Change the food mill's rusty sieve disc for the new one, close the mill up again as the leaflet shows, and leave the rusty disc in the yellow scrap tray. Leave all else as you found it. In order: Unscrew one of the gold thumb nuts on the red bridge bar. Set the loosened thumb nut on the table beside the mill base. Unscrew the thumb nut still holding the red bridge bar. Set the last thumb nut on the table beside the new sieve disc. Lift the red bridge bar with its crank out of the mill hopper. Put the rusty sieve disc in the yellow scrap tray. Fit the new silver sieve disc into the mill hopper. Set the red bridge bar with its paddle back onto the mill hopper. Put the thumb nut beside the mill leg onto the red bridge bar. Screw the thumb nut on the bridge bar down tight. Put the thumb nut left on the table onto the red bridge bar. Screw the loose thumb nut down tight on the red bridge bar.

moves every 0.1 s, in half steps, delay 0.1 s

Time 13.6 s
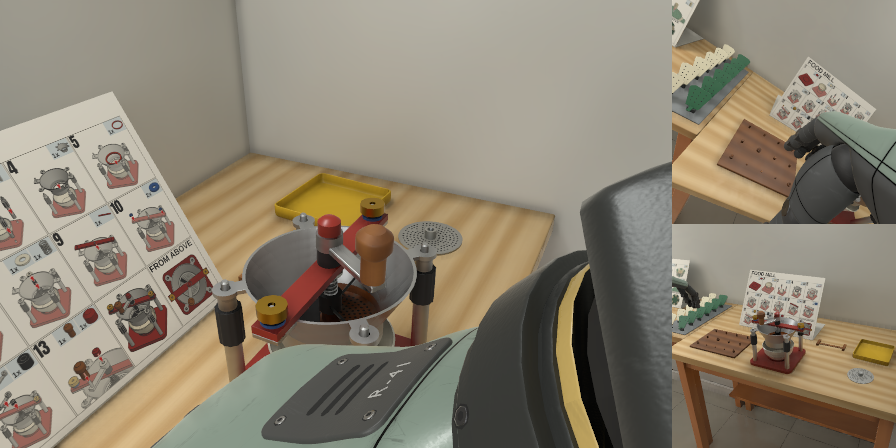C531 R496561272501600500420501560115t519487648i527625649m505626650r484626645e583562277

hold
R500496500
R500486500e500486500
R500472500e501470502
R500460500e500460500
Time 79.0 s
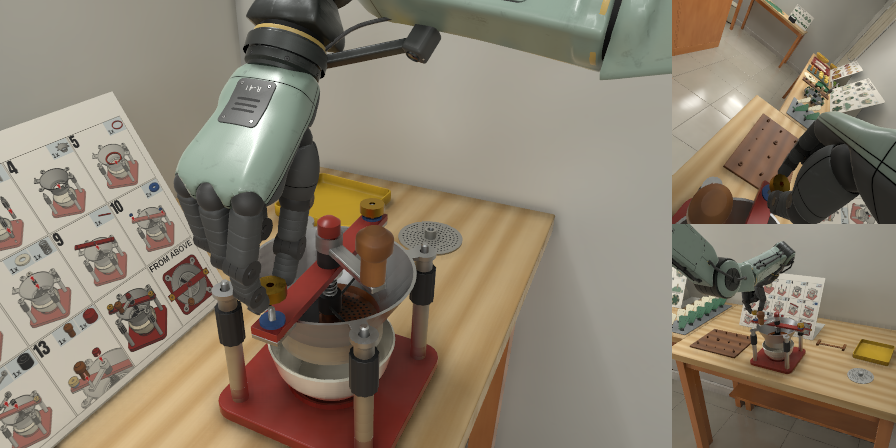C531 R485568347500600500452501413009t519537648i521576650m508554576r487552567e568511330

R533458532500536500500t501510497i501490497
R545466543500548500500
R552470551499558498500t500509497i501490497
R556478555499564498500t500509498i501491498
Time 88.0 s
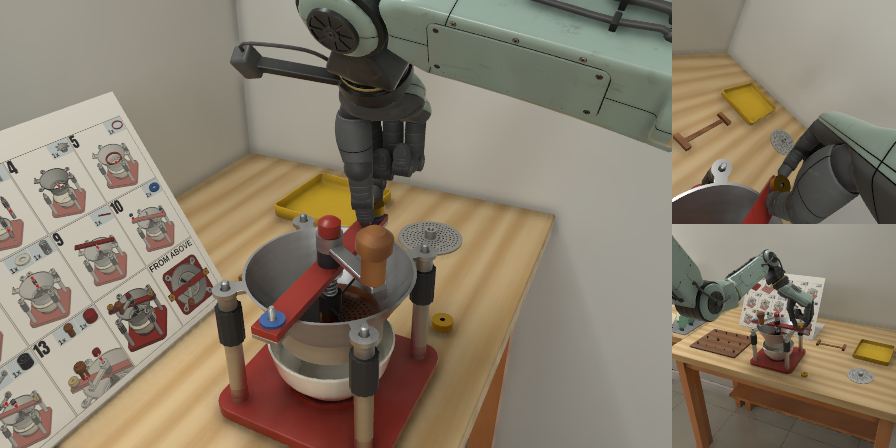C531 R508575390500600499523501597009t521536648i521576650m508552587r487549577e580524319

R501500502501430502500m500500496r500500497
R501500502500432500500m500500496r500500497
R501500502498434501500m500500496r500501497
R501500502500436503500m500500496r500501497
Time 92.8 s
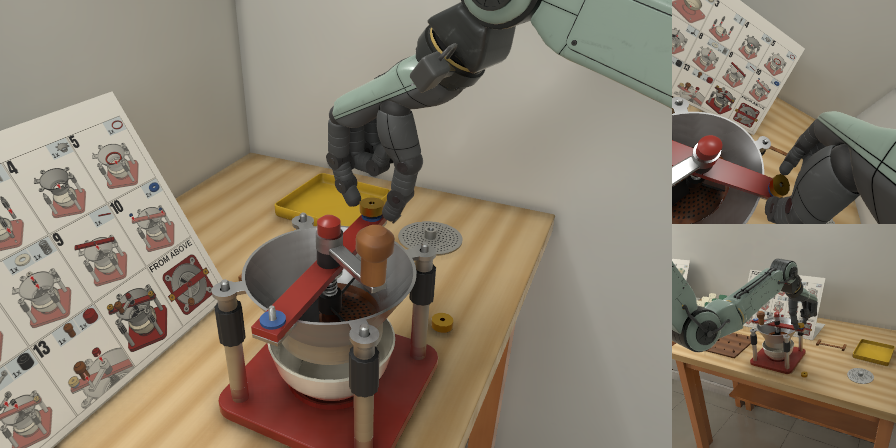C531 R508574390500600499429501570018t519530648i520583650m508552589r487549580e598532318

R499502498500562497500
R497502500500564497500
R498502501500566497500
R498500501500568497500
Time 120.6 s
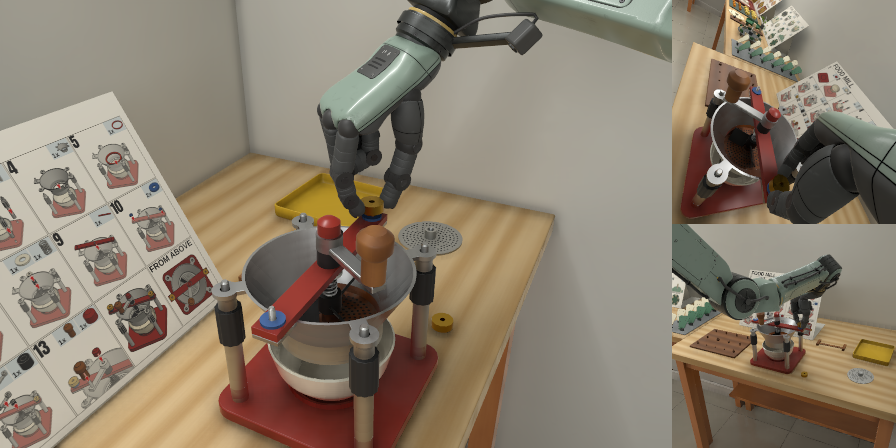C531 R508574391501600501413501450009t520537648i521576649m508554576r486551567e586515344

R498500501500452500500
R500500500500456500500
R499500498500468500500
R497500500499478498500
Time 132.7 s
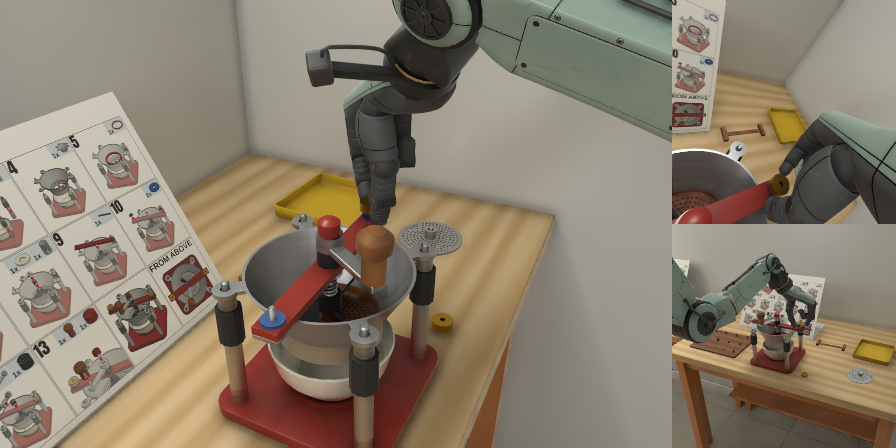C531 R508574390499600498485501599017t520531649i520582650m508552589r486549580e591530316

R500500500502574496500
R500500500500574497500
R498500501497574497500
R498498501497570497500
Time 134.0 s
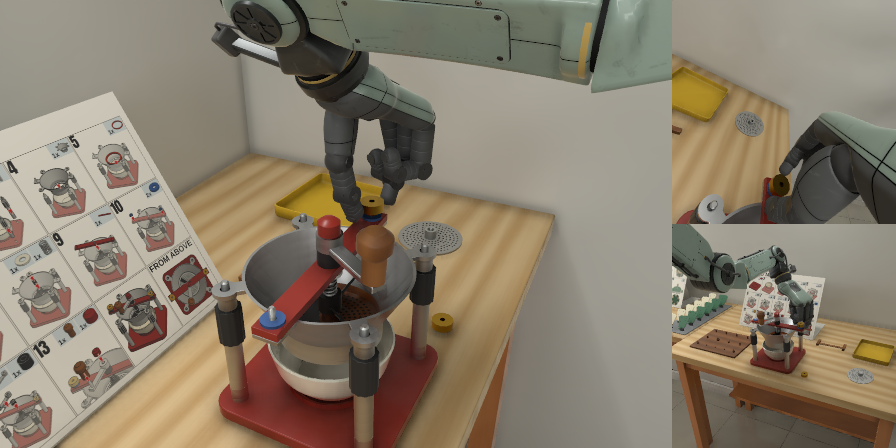C531 R508574390499600500574501567017t520531649i520582650m508552589r486549580e564509326

Rt499504500i500494500
R500500500500496500500t499500500i500498500
R500502500500490500500t500506498i501493498m500500499r500500499
R502502499500474500500t501512497i502488496m500500496r500500496
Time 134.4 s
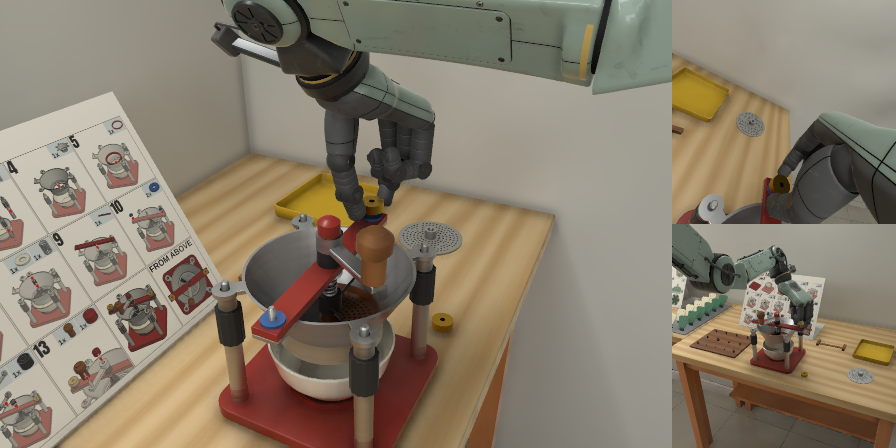C531 R508574390499600500573501568011t519534649i520577651m508552589r486549580e564509326

R503500497500458500500t501515496i502485495
R502500499500442500500m500500496r500500496
R502500499500430500500t500515496i502485496m500500496r500500497
R502500499500424500500m500500496r500500497
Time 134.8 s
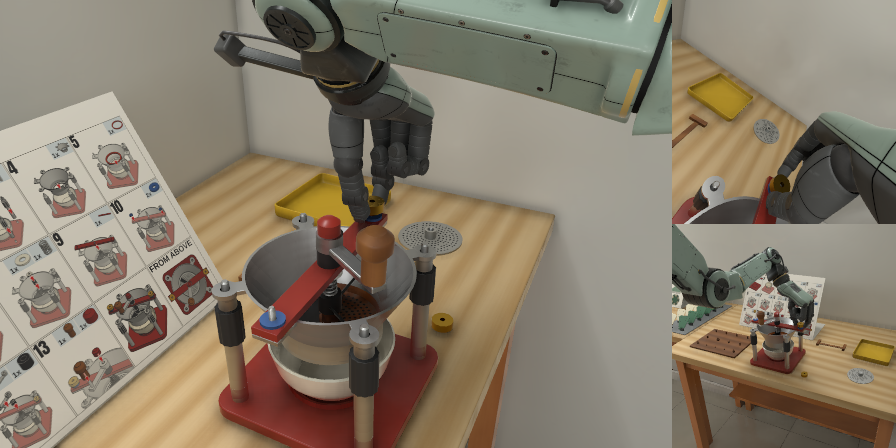C531 R508574390500600499549501587009t521536648i521576650m508552585r486549576e573518321

R502500499501424502500t500514496m500500496r500501497
R500500500500426503500
R500500500500428503500m500500496r500501497
R500500500501432502500
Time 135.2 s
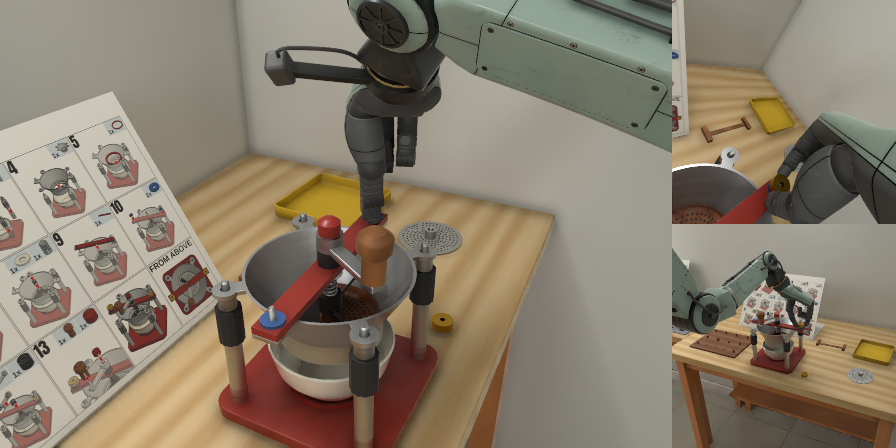C531 R508574390501600499494501600009t521536648i521576650m508552580r486550572e587528317

R500500500501436502500m500501497r500501497
R500500500498436501500
R500498500498438501500
R500500500498440501500t499513496m500501499r500501499
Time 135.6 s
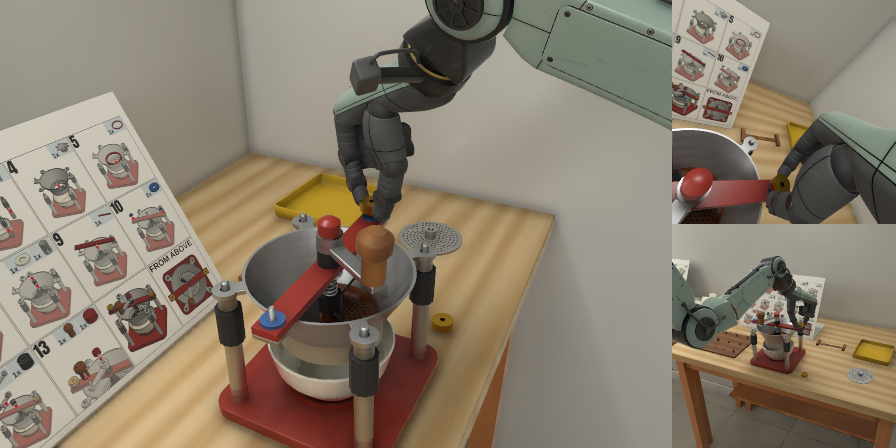C531 R508574390501600500446501584009t521536648i521576650m509553577r486551569e596531316

R501500502498440501500
R501498502498440501500
R500500500498440501500
R500500500498438501500
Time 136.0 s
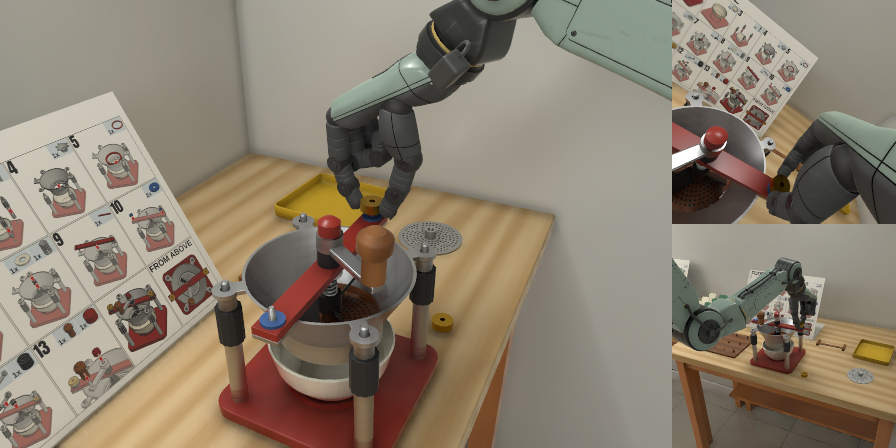C531 R508574390501600500414501551010t520536648i521576650m509554576r486552568e598531321

R501500502498434501500
R501500502498432501500
R501500502499430498500
R500500503499430498500
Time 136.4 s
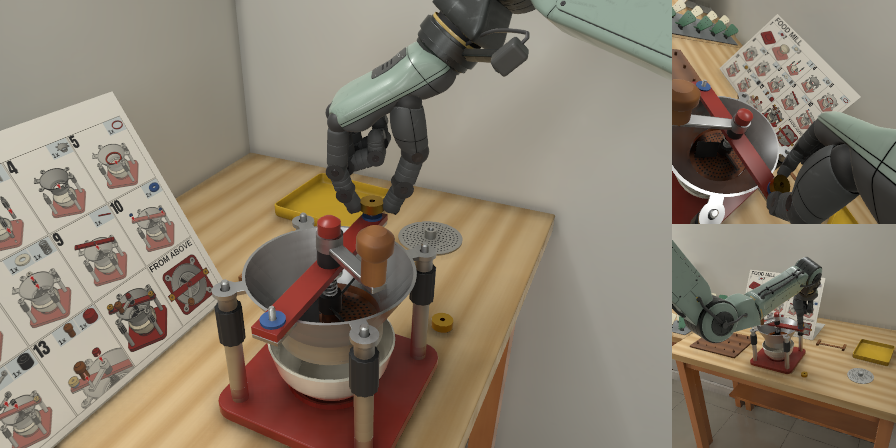C531 R508574390500600501400500503010t520536648i521575650m509554576r486552568e595526330

R498498501497430500500
R500498500499430498500
R498500501499436498500
R500498500499446498500
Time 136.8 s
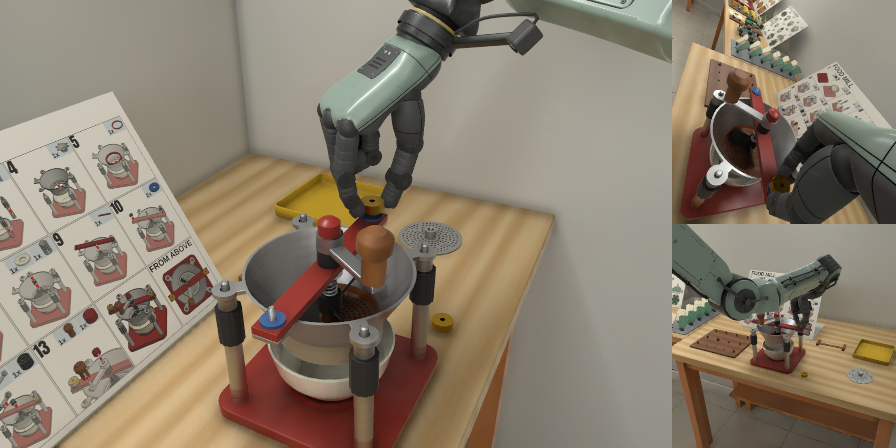C531 R508574391500600501413501451010t520536648i521575650m509554576r486552568e586515343

R500498500499454498500
R500500500499458498500
R500500500500466500500
R500500500502474499500
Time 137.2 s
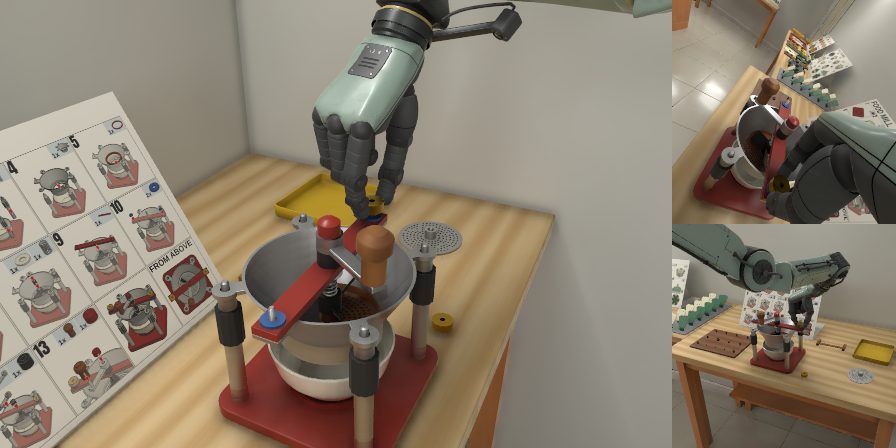C531 R508574391500600500437500422010t520536648i521575650m509554576r486552568e577501353

R500500500500476497500
R500500500500478497500
R500500500500488500500t499510498i502490497
Rt499511497i502489496
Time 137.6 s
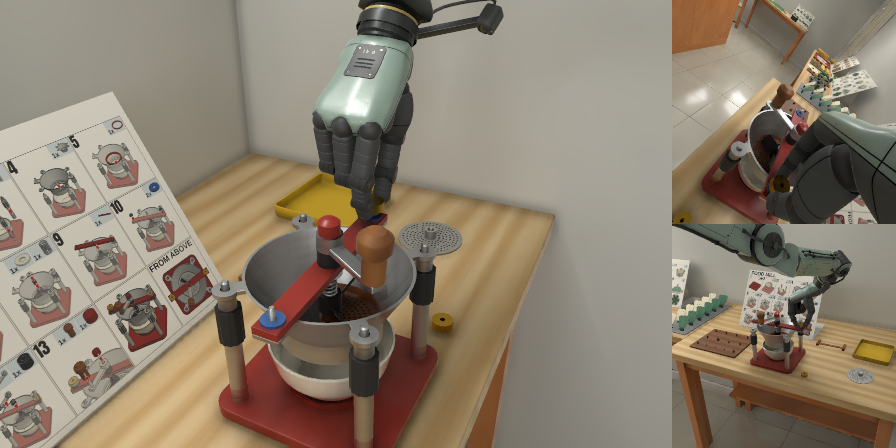C531 R508574391500600500453501412010t520536648i521575650m509554576r486552568e570488359

Rt499510498i502490497
Rt499511497i502488497
Rt499506498i501493498
Rt500502500i500498500
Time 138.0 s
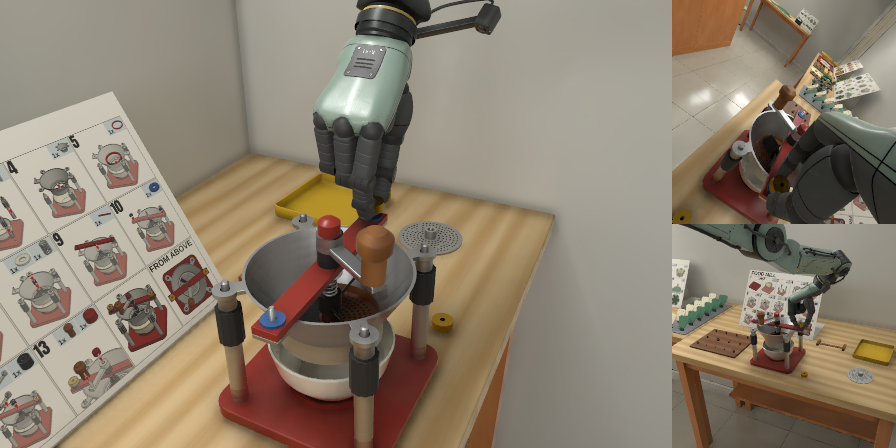C531 R508574391500600500454500411010t520535648i521575650m509554576r486552568e570487359

Rt500499500i500501500
R500498500500504500500
R500500500500510500500t500499500
R500500500500520500500i499501500
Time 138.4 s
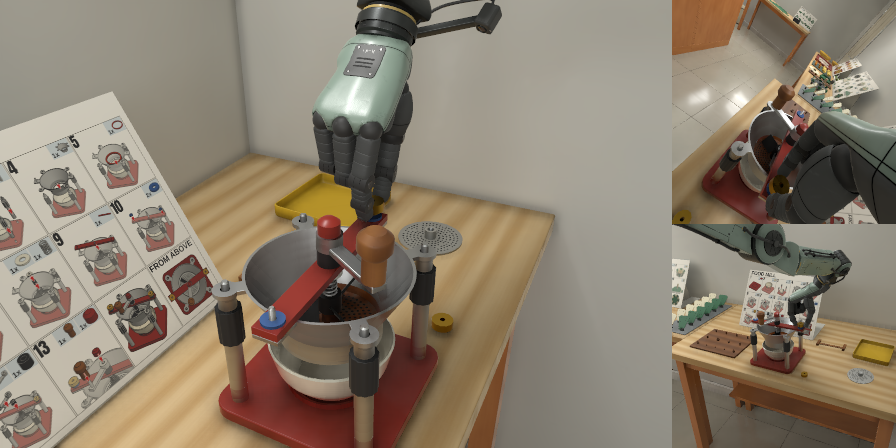C531 R508574391500600500452500412013t520534649i521577650m509554576r486552568e571489359

R500500500500528500500t500497500i499503500
R503500500500534500500t500496499i499504499
R502500499500542500500t501497499
R500500500500548500500t500499500i500502500m500499505r500498504
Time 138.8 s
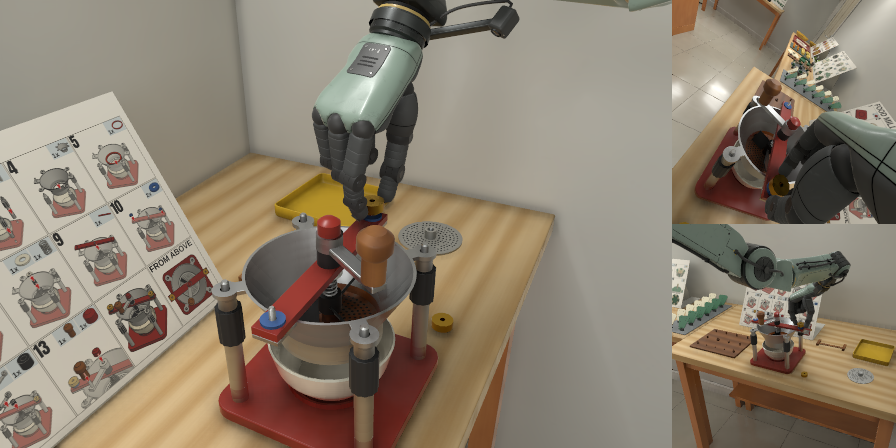C531 R508574391501600500433501425017t520531648i520580650m509554576r486552568e578502353

R500500500500550500500m500499507r500499506
R500502500500558500500m499500507r500499506
R502502499500566500500m499500504r500499506
R502502499501570502500m500500503r500499505
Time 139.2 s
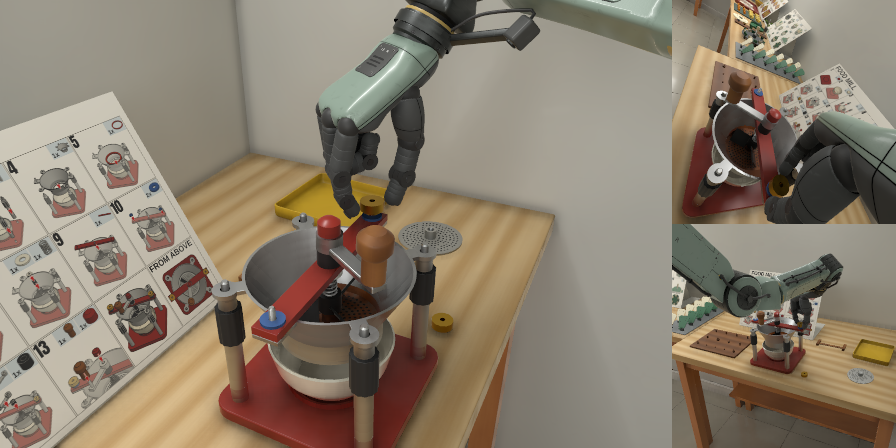C531 R508574391501600500408501460018t520530648i520582650m508553583r486550574e587515343

R499502498503572500500m500500503r500499505
R499500498500570500500r500499503
R499500498500566500500m500500503
R500502500503564500500t499500500m500500503
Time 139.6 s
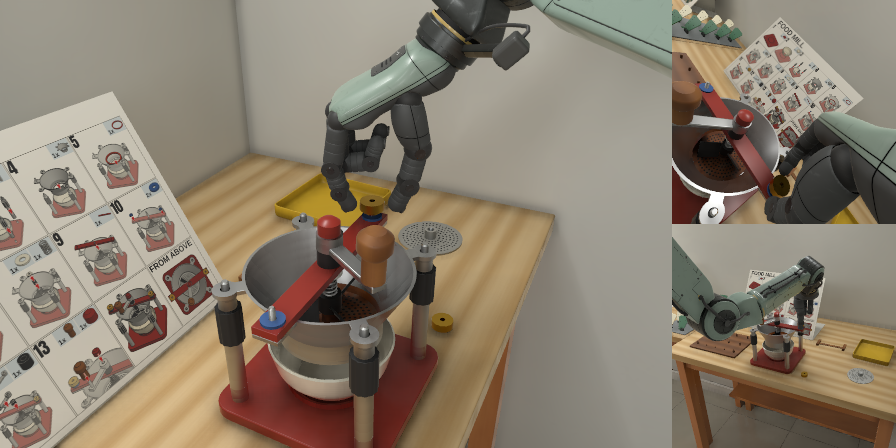C531 R508574390501600499401501513018t520530648i520582650m508553586r486549580e595526330

R500502500503564500500
R500500500502562499500m500500502
R500500500502560499500
R498502501502562499500
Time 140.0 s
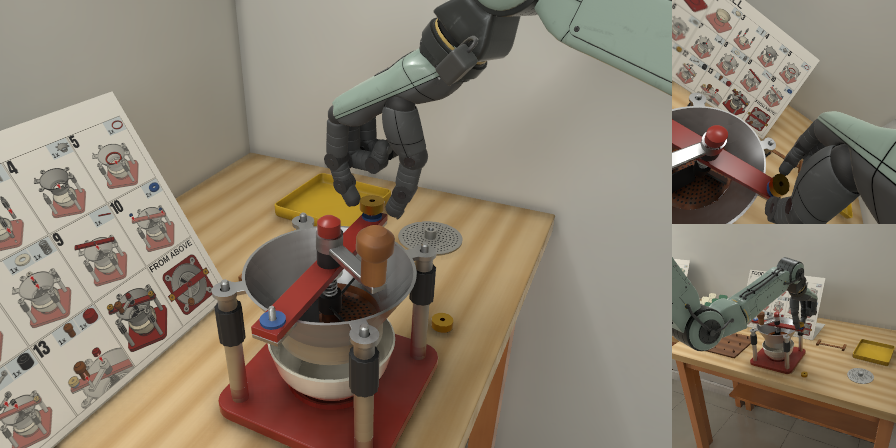C531 R508574390500600499418501558018t519530648i520582650m508553589r486548580e598531321

R499502498502562499500
R499502498502560499500
R499502498502562499500
R500502500500562497500
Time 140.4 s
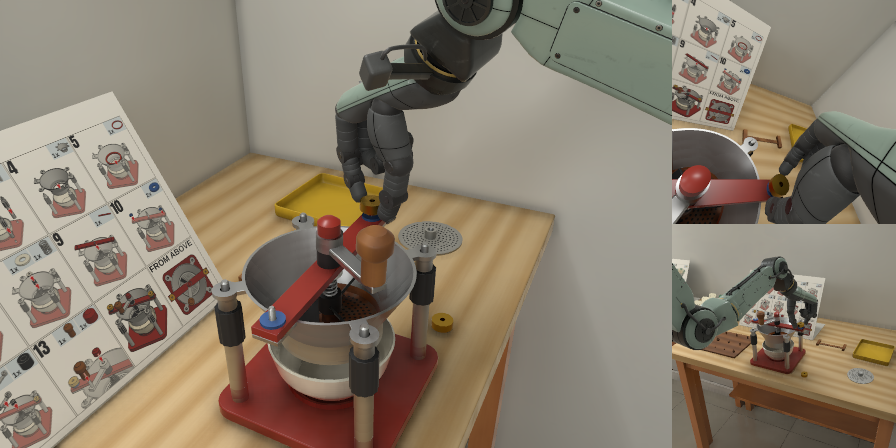C531 R508574390499600499454501589018t519530648i520582650m508553589r486548580e596531316

R500502500500566497500
R497500500500570497500
R497500500500572497500
R498500501500574497500
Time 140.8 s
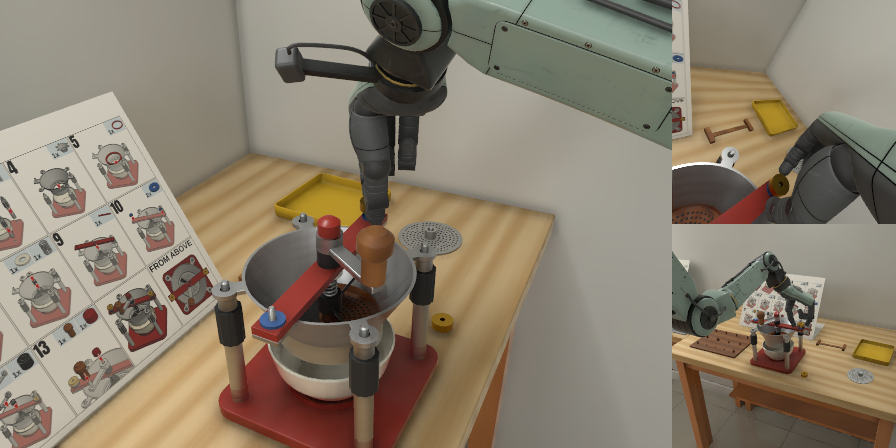C531 R508574390498600499505501600018t519530648i520582650m508553589r486548580e587528316

R500500500499574496500
R499498498499574496500
R499498498499566496500
R500498500499556498500
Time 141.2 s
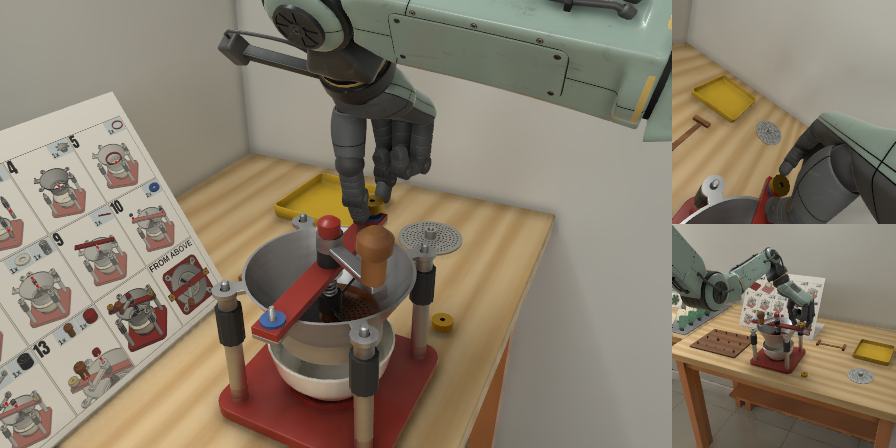C531 R508574390498600500557501582018t519530648i520582650m508553589r486548580e572518322

R500498500499538498500
hold
hold
hold
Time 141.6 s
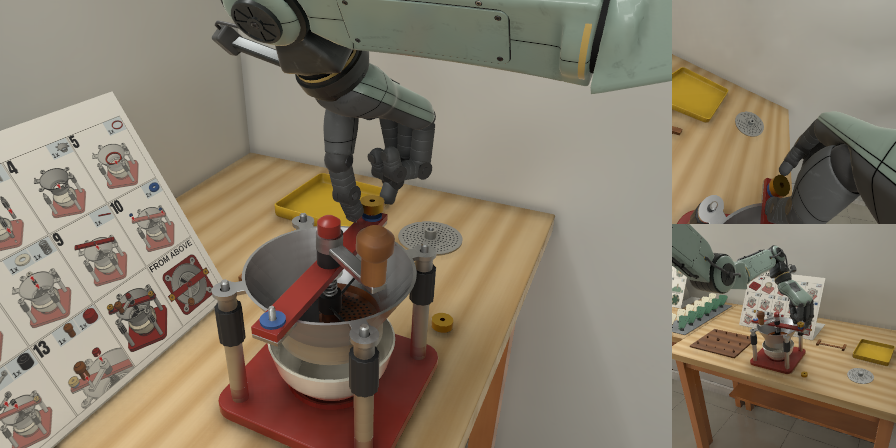C531 R508574390499600500574501567018t519530648i520582650m508553589r486548580e564509326

hold
Rt500503500i500496500
Rt500504500i500495500
Rt500504500i500495500
R500500500500498500500t500504500i500495500
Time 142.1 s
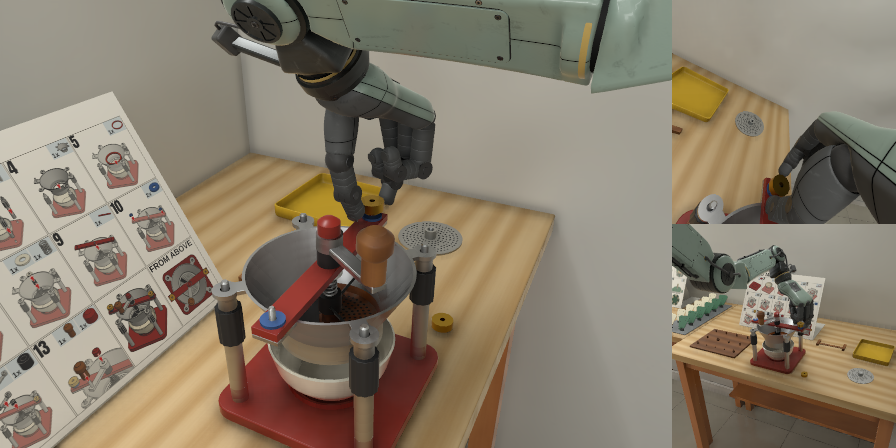C531 R508574390499600499574501567014t519532648i520579650m508553589r486548580e564509326

R500500500500494500500t500503500i500497500
R500500500500490500500t500499500
R500500500500476500500t500505499i501493498m500500499r500500499
R502500499500460500500t501511497i502487496m500500496r500500496
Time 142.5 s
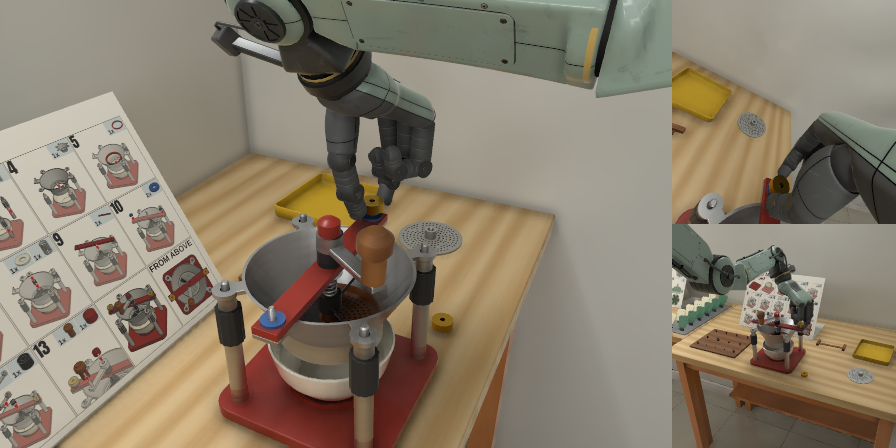C531 R508574390499600499571501570012t519534649i520577651m508553589r486548580e565510326

R500500497500442500500t501515496i503484495
R499500498500428500500m500500496r500500496
R500500497501424502500t501514496m500500496r500500497
R500500497501424502500i502484495m500500496r500500497
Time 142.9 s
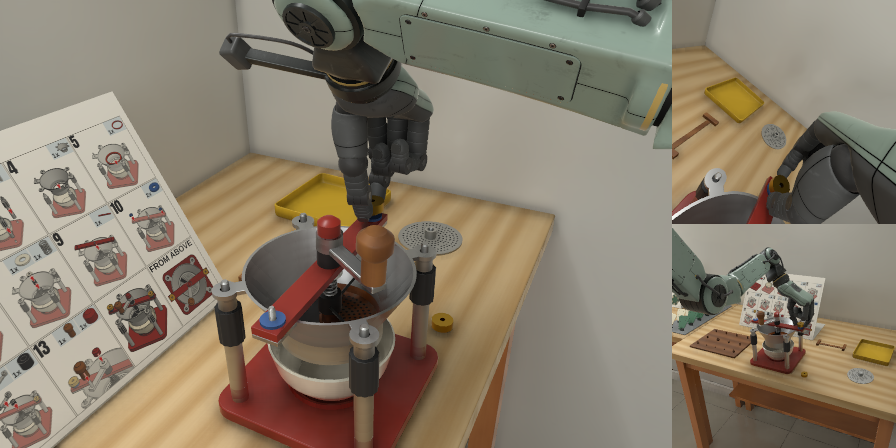C531 R508574390500600499536501593009t520536648i521576650m508553585r486548576e576521320

R502500499500426503500m500500496r500501497
R500500500500428503500m500500496r500501497
R502500499501432502500
R502500499498436501500m500500497r500501497
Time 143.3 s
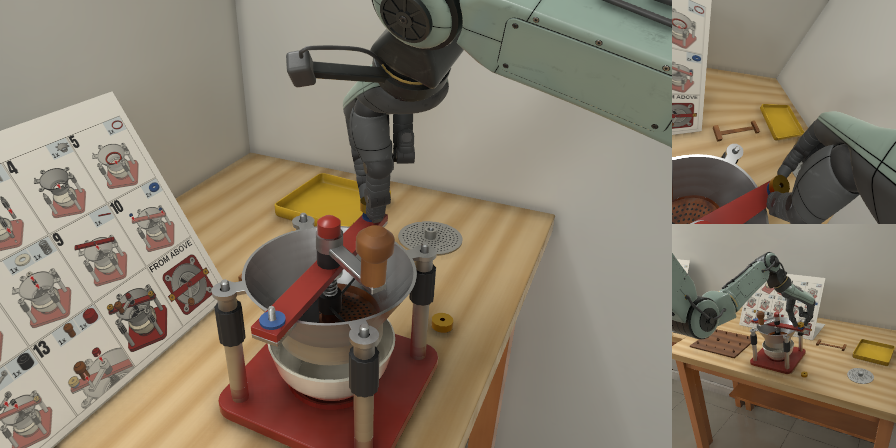C531 R508574390501600499480501598009t520536648i521575650m508553580r486549572e590529316

R502500499498438501500
R500500500498438501500m500501497r500501497
R502500499498438501500
R502500499498438501500
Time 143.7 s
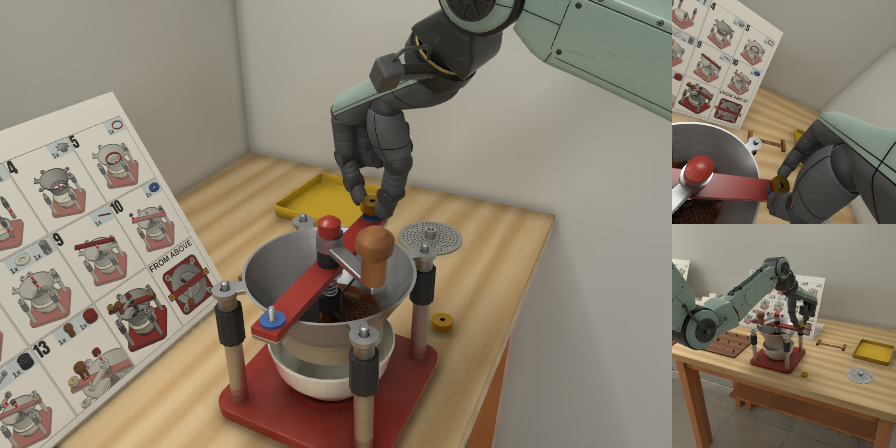C531 R508574390501600500436501577009t520536648i521576650m508553577r486550569e597531317

R503500500498438501500
R501500502498438501500
R500500500498436501500
R500500500498434501500
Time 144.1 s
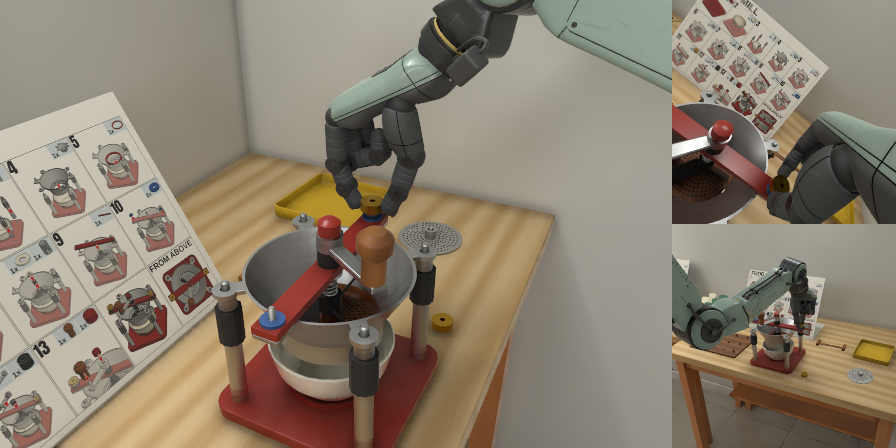C531 R508574390501600501408501539010t520536648i521575650m508554575r486551567e597530323

R501500502497432500500
R501500502497430500500
R501500502497428500500
R501500502497428500500
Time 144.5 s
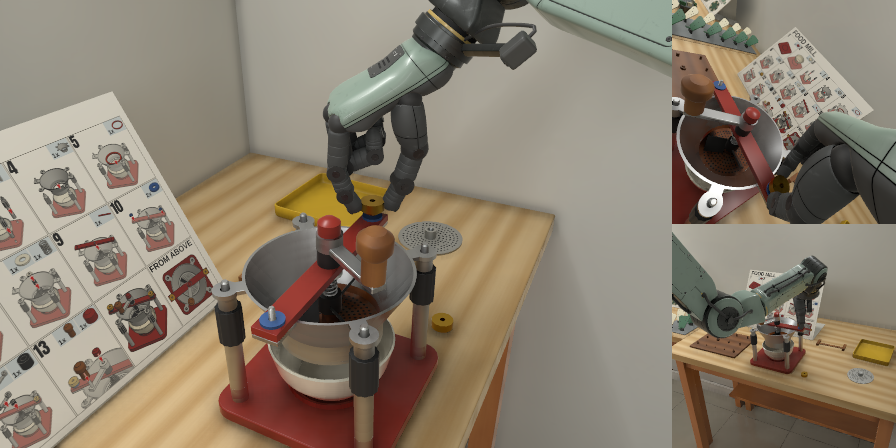C531 R508574391501600501401501488010t520536648i521575650m508554575r486551567e593524333

R501498502497430500500
R501498502499438498500
R501498502499448498500
R501498502499452498500
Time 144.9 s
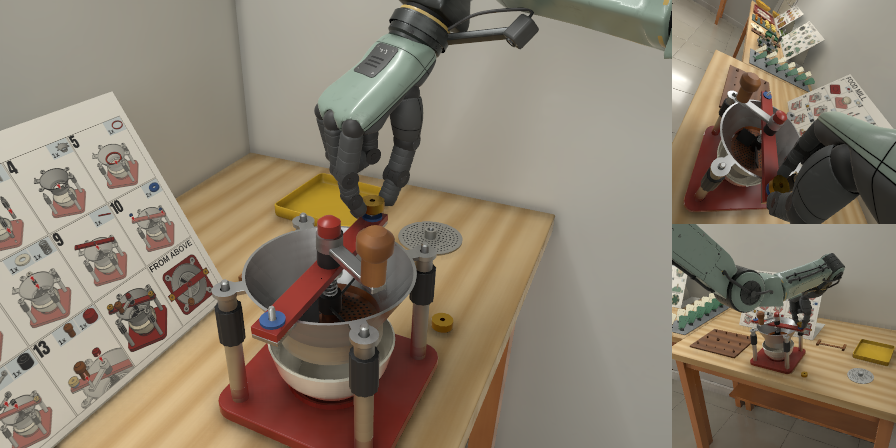C531 R508574391500600501420501440010t520536648i521575650m508554575r486551567e584512346

R501498502499458498500
R501498502499468498500
R500500503499474498500
R500500503499476498500
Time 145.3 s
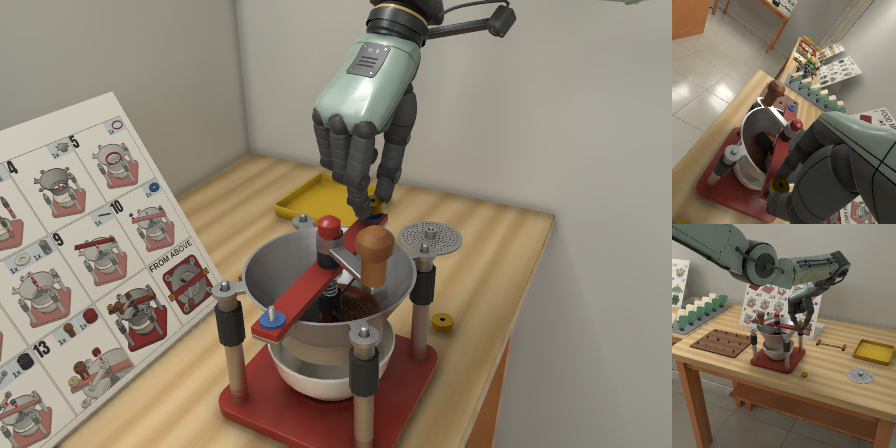C531 R508574391500600501443501418010t520536648i521575650m508554575r486551567e576499354

R501496502500480500500
R500494500
R500492500
R500488500
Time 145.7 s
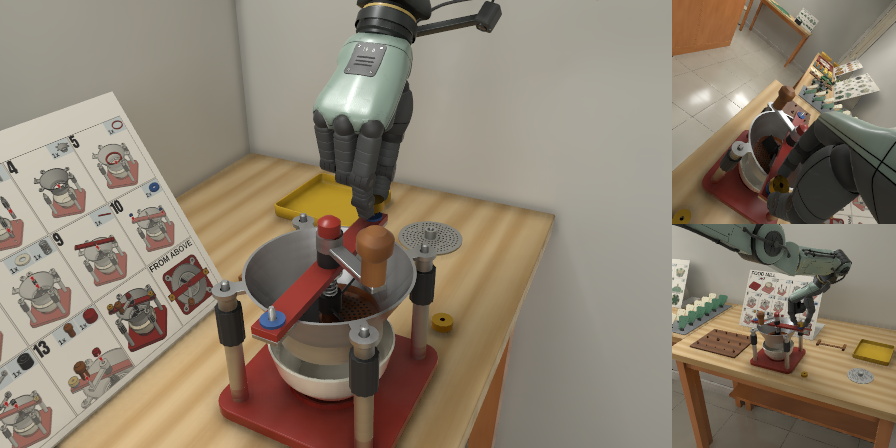C531 R508573391500600500454500411009t519536648i521575650m508554575r486551567e571489359

R502490499
hold
hold
hold
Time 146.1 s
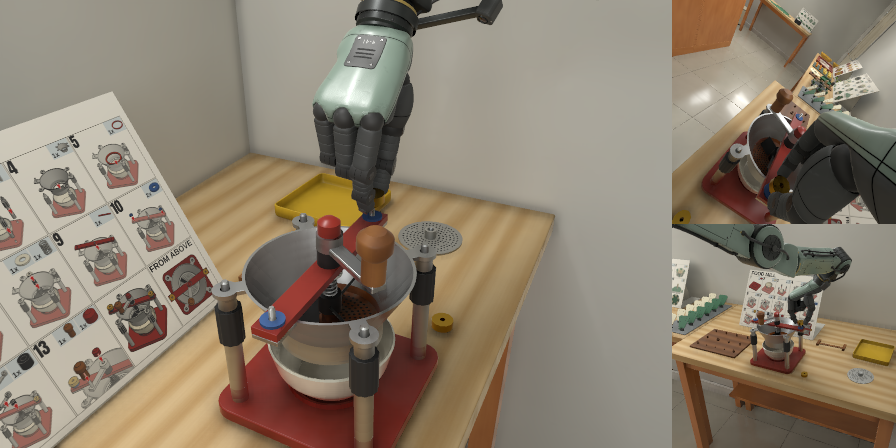C531 R508572391500600501454500411009t519536648i521575650m508554575r486551567e572491358

R500472503t502513497i502486496r500501500
R504450505500504500500t502512497i502487496
R515460511500520500500t502511498i502488497
R524482516499536498500
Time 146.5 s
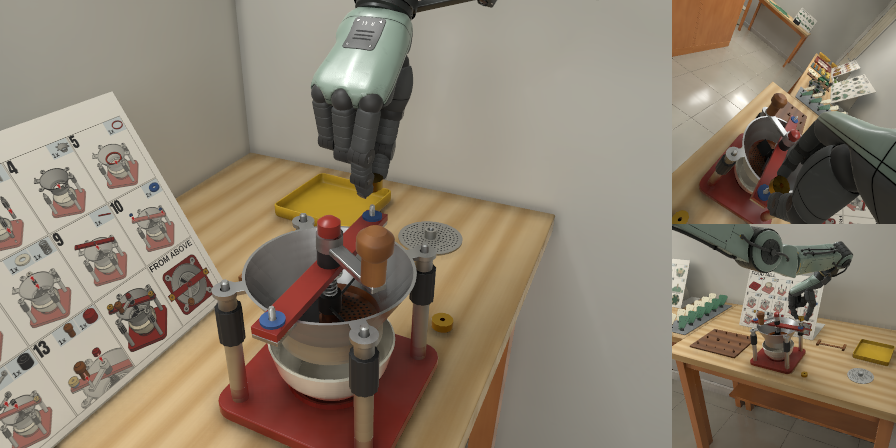C531 R508566391500600501453500412010t519536648i521575650m508554575r486551567e573495356

R530494522499546498500t502510498i501489497
R535504528500556500500
R540512528500562500500i501490497
R542520527500566500500
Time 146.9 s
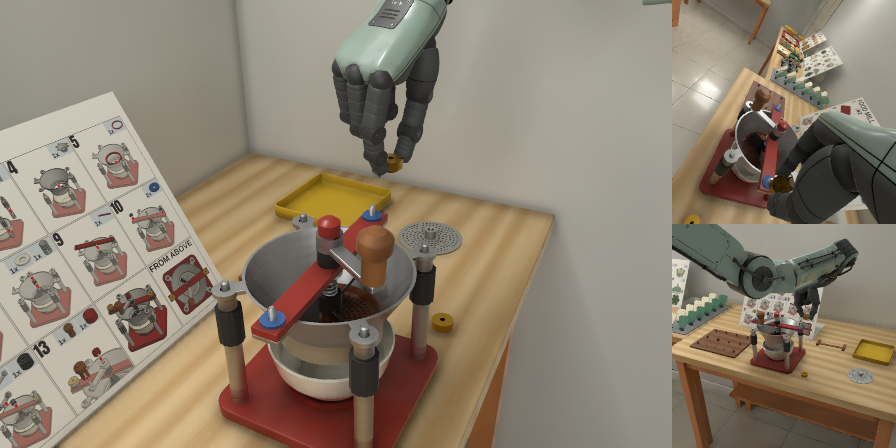C531 R514564396501600501426501433010t519535649i521575650m508554575r486552567e584508351

R540530528500566500500
R539542530500566500500t503510497
R537552531500566500500
R537558531502566499500
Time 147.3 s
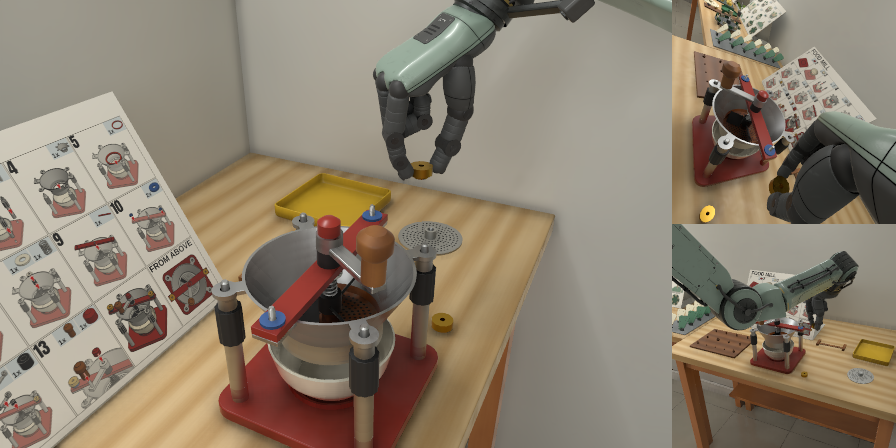C531 R523570403501600499403501477010t519535649i521575650m508554575r486552567e597521342

R539562530503566500500
R540566531503566500500
R542566533502566499500
R540564531502566499500
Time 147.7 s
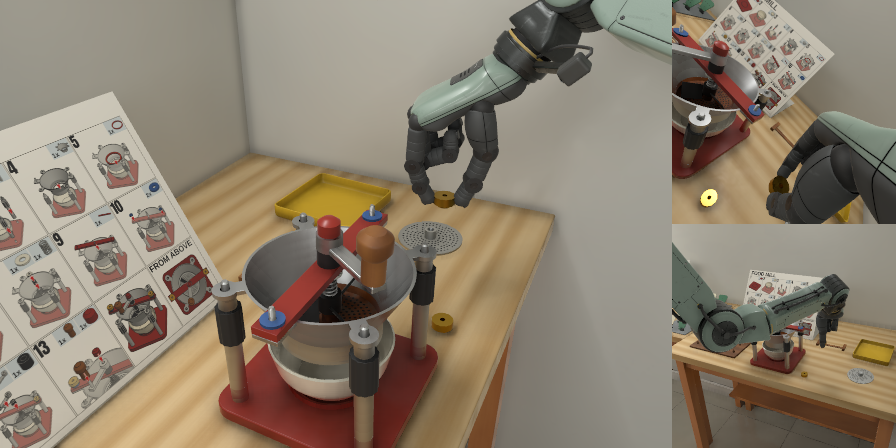C531 R532583410501600498404501528010t520535648i521575650m508554575r486552567e605529332

R539564533504566499500
R537564531504564499500
R533562529502558499500
R524562519502540499500
